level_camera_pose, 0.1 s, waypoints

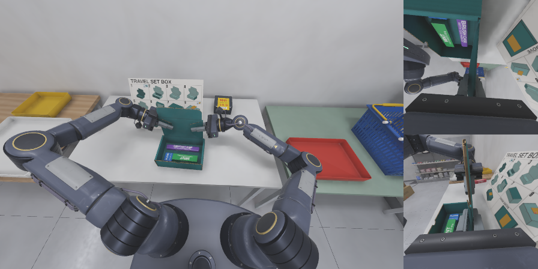R -39 546 444, -96 27 9, 9 0 100, 10. L -154 542 455, 88 47 -9, 10 0 99, 11. Base. Camera 710, 0 80 59, 100 0 0
R490637361404527509509500600010 L462635364588547491510500599011 B500500500

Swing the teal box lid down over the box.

R491637361404528509510500600008 L461635364588547492509500600048
